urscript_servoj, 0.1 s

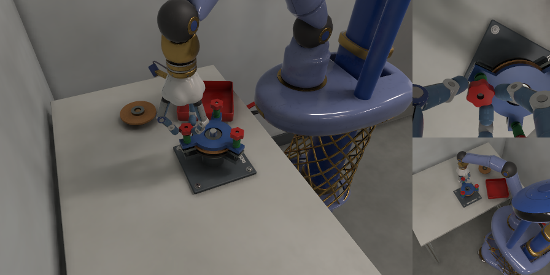R joints -9 31 22 83 -12 69 -145, 523 210 146, 0 0 -100, -100 4 0, 31, tips 0 -26 147, 14 18 146, -15 16 145. Torso joints 498. Camera 672 758 647, -25 -68 -69, -94 35 -1
servoj([-0.1628, 0.5329, 0.3830, 1.4491, -0.2052, 1.2014, -2.5332])
rq_move(199)
set_thumb([0.000, -0.026, 0.147])
set_index([0.014, 0.018, 0.146])
set_middle([-0.015, 0.016, 0.145])
set_torso([0.498])

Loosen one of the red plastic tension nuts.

servoj([-0.2297, 0.5235, 0.2836, 1.4462, -0.1503, 1.1945, -2.0680])
rq_move(181)
set_thumb([0.000, -0.029, 0.147])
set_index([0.024, 0.017, 0.147])
set_middle([-0.024, 0.016, 0.146])
